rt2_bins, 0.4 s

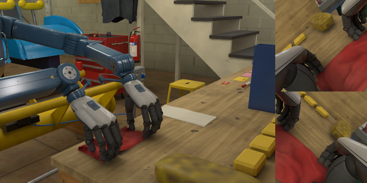R 654 -486 881, 0 0 -100, 83 -56 0, 60, tips 21 26 176, 30 107 178, 6 107 178, -17 108 173, -39 110 155. L 800 -335 883, 0 -1 -100, -59 81 -1, 60, tips 21 -25 177, 30 -107 178, 6 -107 178, -18 -108 173, -39 -111 155. Camera 681 -1382 1345, 10 96 -28, 99 -11 -1

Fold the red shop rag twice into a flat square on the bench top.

0 128 128 126 128 128 128 144 128 128 128 128 128 128 128 128 128 128 128 128 128 128 128 128 128 127 128 128 128 143 128 128 128 128 128 128 128 128 128 128 128 128 128 128 128
